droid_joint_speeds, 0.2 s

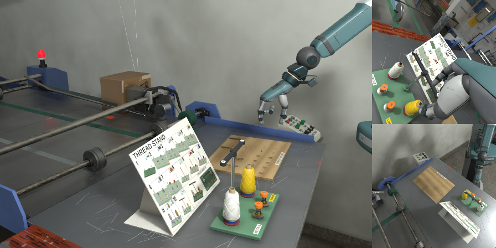R joints 7 -3 130 15 2, 498 -36 331, 1 1 -100, 99 -14 1, 32, tips 15 14 125, 15 79 125, 6 44 74. Torso joints 803. Base. Camera 1010 1162 757, -17 -93 -32, -98 18 -2

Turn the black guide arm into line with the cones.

[0.00, -0.05, 0.05, 0.01, -0.08, 0.66, 0.000, 0.000, 0.000, 0.000, 0.000, 0.000, 0.000, 0.000, 0.000, 0.000, 0.000, 0.000, 0.00]
